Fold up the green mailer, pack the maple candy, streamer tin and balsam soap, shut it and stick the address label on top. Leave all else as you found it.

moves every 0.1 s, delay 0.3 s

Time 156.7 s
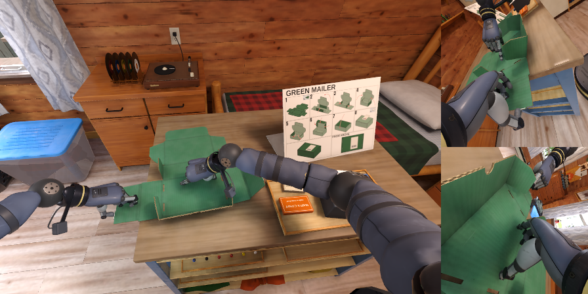C546 R476656355493592538402501481076t515485621i515608623m506544574r490541566l479539559e573602310 L416657325510599506411512456034t515488609i516422608m506456574r490460566l479461559e368585245 E488546

L510495505t501493496
L510500505500500497500t500493496
Ri506500500 L510503506500500498500
Lt500494496
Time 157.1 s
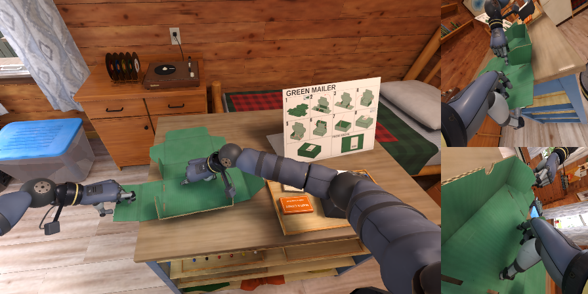C546 R476657355493592538402500480076t514485621i515607623m506544574r490541566l479539559e573602310 L417652326517598509412519456032t516486608i516422608m506456574r490460566l479461559e368585243 E488546

hold
Ri507501500 L510504505
L511503506500500497500
L513495506503500492500t500495497
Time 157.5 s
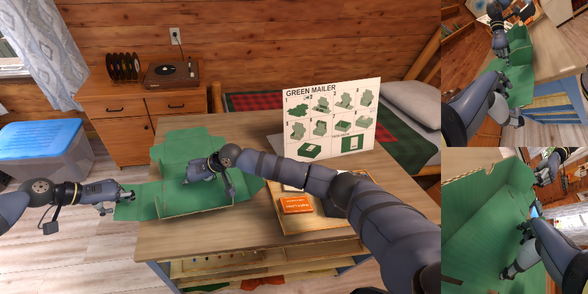C546 R476657355493592538402500480076t514485621i515607623m506544574r490541566l479539559e573602310 L417652326517598510412520456030t516484607i516422608m506456574r490460566l479461559e368584243 E488546

L517487507506500487500
L521484507507500485500t499496497
Ri507502500 L524487508506500485500t499498498e503510495
L525492509506499486500e504511497
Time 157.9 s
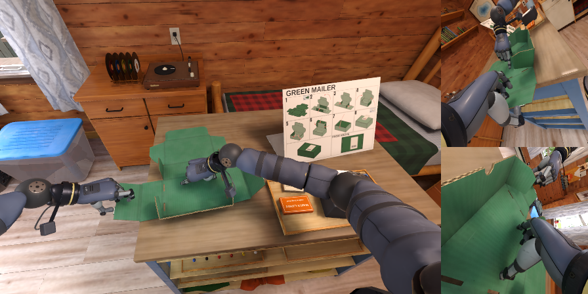C546 R476657355492592538402500480075t514485621i515607623m506544574r490541566l479539559e573602310 L418649326523596513414526457028t517482606i516422608m506456574r490460566l479461559e367585242 E488546

Ri507501500 L523495509506499487500t499503501
Rt506506501 L514500507t499505501
Ri507498500 L504504505501500496500t499506502
R500521500i507497501 Lt499507502
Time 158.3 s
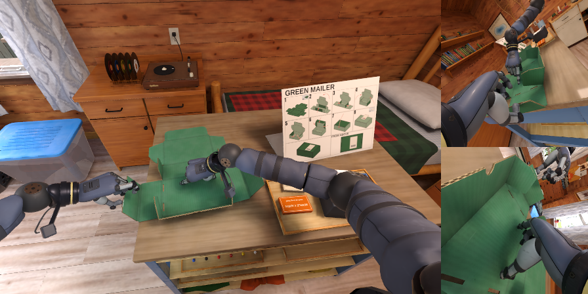C546 R476656355493592539402501481075t513486622i515609622m506544574r490541566l479539559e572602310 L427640328541589522421547460023t516477604i516422608m506456574r490460566l479461559e367587239 E487546

Ri506496502
Rt505505501i506495503 Lt499507501
Ri506494504 Lt499507501
Ri506493504 L503508504
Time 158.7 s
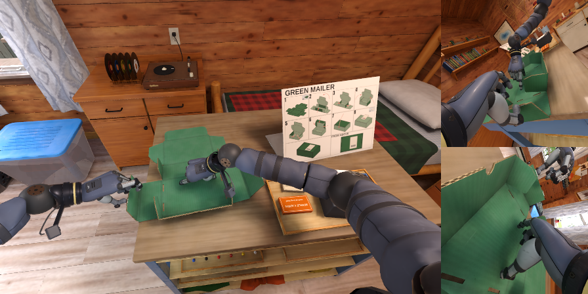C546 R476656355493592539402501481076t513486621i515611621m506544574r490541566l479539559e572602310 L429639328545586524424551461026t516480606i516422608m506456574r490460566l479461559e368589238 E488546

R500521500i507493504 L514510507t500507500
Ri507492504 L525512509499500501500t500506500
L530517510498500503500t500507500
Rt506506502i507491504 L527517510497500503500
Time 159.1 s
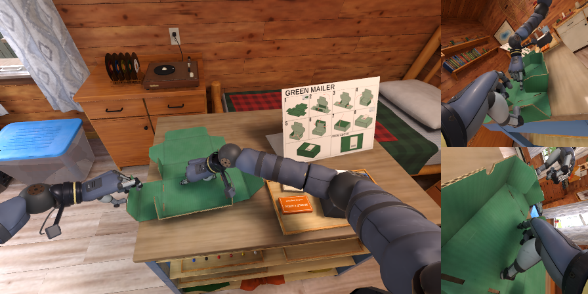C546 R476657355493592539402501481075t513486621i515609622m506544574r490541566l479539559e572602310 L430638328545586524424551461029t515483607i516422608m506456574r490460566l479461559e368589238 E488546

L516508507t501502499
Lt501501499
Rt505508502i506491503 L499502503t501500499
Lt501499499
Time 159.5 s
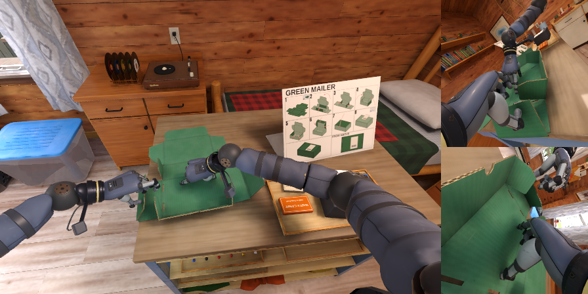C546 R476656354492592538402500480076t513485621i515608623m506544574r490541566l479539559e572602310 L442643330542588521421547460034t515488608i516422608m506456574r490460566l479461559e371592243 E488546

Ri506490504 Lt501498498
L502506504499500501500t501498498
Ri507489504 L507512505498500503500t501498498e502498509
Ri507489504 L512516507498500504500
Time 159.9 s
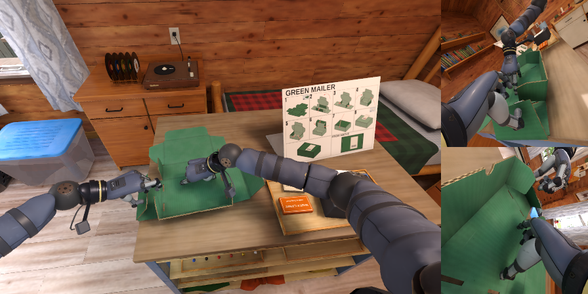C546 R476656355492592538402500480076t513485621i515608623m506544574r490541566l479539559e572602310 L442643331542588522422547460033t516487608i516422608m506456574r490460566l479461559e371592244 E488546

Ri506488504 L513516507498500504500
R502521500 L510513506498500503500
L504508504t500501499
Ri506487505
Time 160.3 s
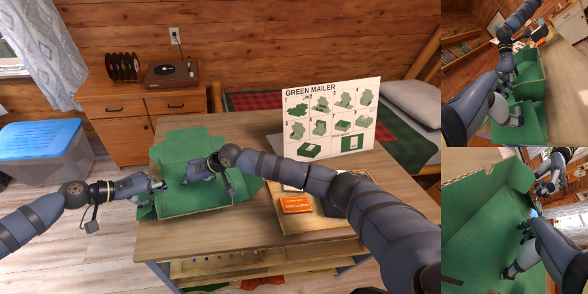C546 R476656354492592538402500480075t513485621i515608623m506544574r490541566l479539559e572602310 L446647331538590520419543459030t516484607i516422608m506456574r490460566l479461559e372592248 E488546

Ri506486505
hold
Ri506486505
L494497502500500499500
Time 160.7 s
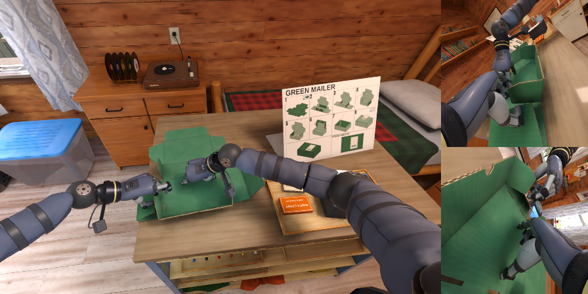C546 R476656354492592538402500480075t513485621i515607623m506544574r490541566l479539559e573602310 L448649332536591519419541458029t516483607i516422608m506456574r490460566l479461559e373592250 E488546

Rt506508502 L485488500500500498500t499502500
L477483498501500497500
L473484497
L471488496
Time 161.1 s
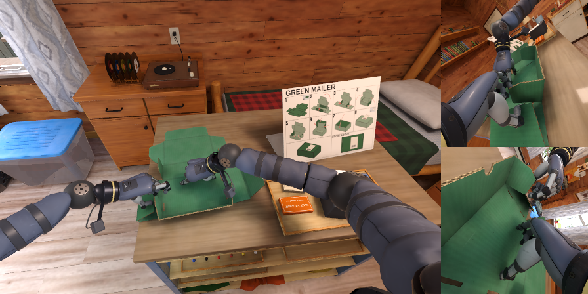C546 R475656354492592538402500480075t513485621i515606623m506544574r490541566l479539559e572602310 L446647331537591519419541459029t516483607i516422608m506456574r490460566l479461559e373592249 E488546

L469492497499500501500t500501499e490487487
Ri507486504 L468495497497500503500e491485491
L469495498495500507500t501500500e491482494
Ri506486504 L479489500495501509500e493481500
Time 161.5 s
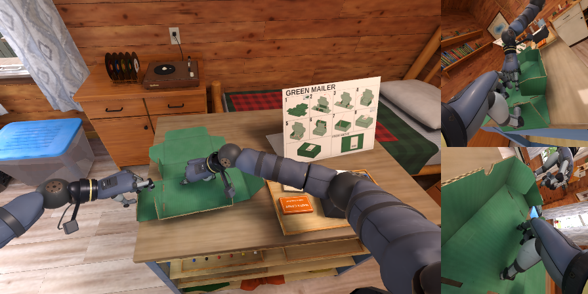C546 R475656354492592538402500480075t513485621i515606624m506544574r490541566l479539559e572602310 L435640329538590520420543459031t515485607i516422608m506456574r490460566l479461559e369588242 E488546

Ri506488504 L496480504495504509500
L507473507495505509500
Rt506508502 L511472509495506509500
Ri506489503 L508478508497505507500
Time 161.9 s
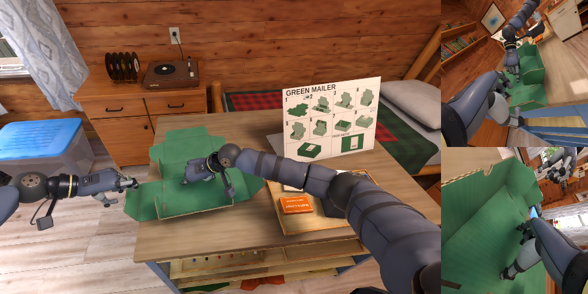C546 R475656354491592538402499480073t513485621i515604624m506544574r490541566l479539559e573602310 L425636327529594515415533458031t516485607i516422608m506456574r490460566l479461559e365581240 E488546

L503490505
L500499503
L499502503499500500500
hold
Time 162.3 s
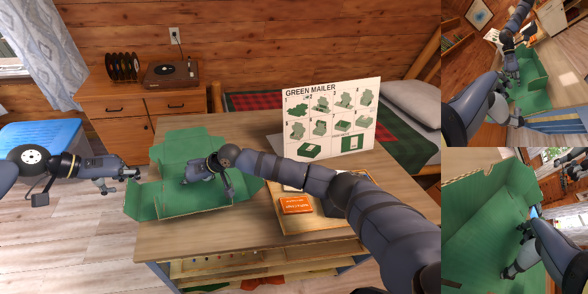C546 R475656354492592538402500480073t513486621i515604624m506544574r490541566l479539559e572602310 L428625328519598509409521463031t516485607i516422608m506456574r490460566l479461559e365575246 E488546

Ri506490503
Ri506491503
hold
Rt506507502i506492502
Ri507493502
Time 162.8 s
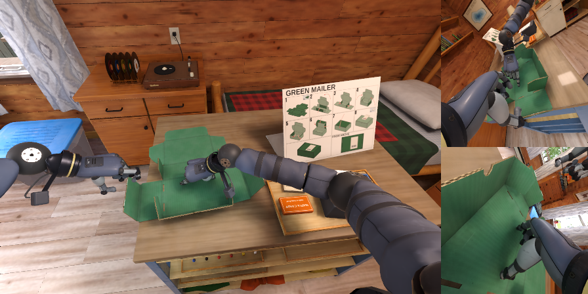C546 R475656354492592538402500480073t513486621i515605624m506544574r490541566l479539559e572602310 L428625328519598508409521463031t516485607i516422608m506456574r490460566l479461559e365575247 E488546

Ri507494502
hold
Ri507495502
Ri507496501
Rt506506501i507497501
hold
Rt506505501i507498501
hold
Ri507498501
hold
Ri507499500
hold
hold
Ri507500500
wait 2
Ri507501500
hold
Lt501502505i500496507m500500507
Ri507501499 Lt502510513i502486515m499493526
Lt499519516i505477515m498468545
Ri507502499 Lt496523510i505479507m501445541
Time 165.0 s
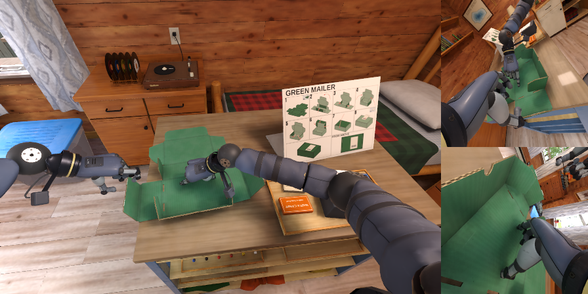C546 R475656354493592539402501481072t513488622i515607623m506544574r490541566l479539559e572602310 L428625328519598508409521463031t516485607i516422608m506456574r490460566l479461559e365575247 E488546

Lt498516503i504492502m502451522
Lt499508499i504497500m501468504
Lm500486499
hold
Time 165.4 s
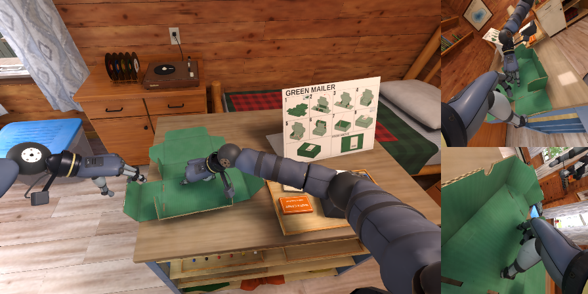C546 R475656354493592539402501481072t513488622i515607623m506544574r490541566l479539559e572602310 L428625328519598508409521463077t516504624i520397624m506427621r490460566l479461559e365575247 E488546

Ri507503499 Lt500501500m500498500
L500503507t500492501i500504501m500506500
L505505523500502503500t500484501i500512501m500513500
L511508540500505506500t500486501i500513500m500513500
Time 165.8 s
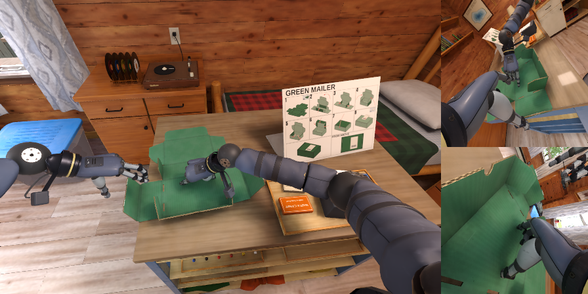C546 R475656355493592539402501481072t513488622i515607623m506544574r490541566l479539559e572602310 L428625328519598508409521463096t515512623i524394624m506394625r490460566l479461559e365575247 E488546

L515509549500506508500i500511500m500513501e526502551
L515510550500506508500t500494501i500511500m500512501e530499551
Ri506503499 L514509549500505508500t500498498i500513500m500512500e533499547
L513510548500505508500t500499498i500511500m500512500e537499544
